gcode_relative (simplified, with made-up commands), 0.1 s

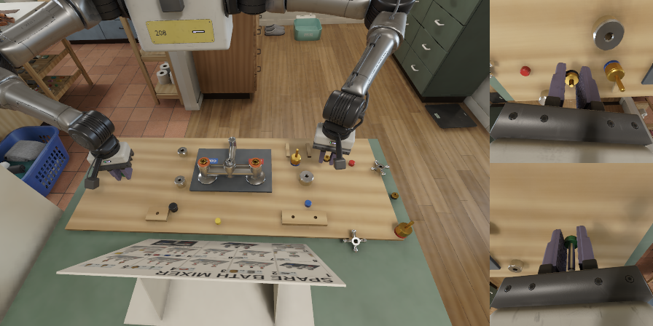R 480 -151 922, 0 -1 -100, 17 -99 1, 18. L 431 446 938, 0 0 -100, -26 -96 0, 18. Base. Camera 889 252 1485, -62 -6 -78, -4 100 -5

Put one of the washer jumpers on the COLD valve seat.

T1 G91 G1 X-1.6 Y3.6 Z7.8 A0.0 B0.0 C1.0 S13.1
T2 G91 G1 X0.8 Y-9.2 Z11.4 A0.0 B0.0 C0.0 S13.4
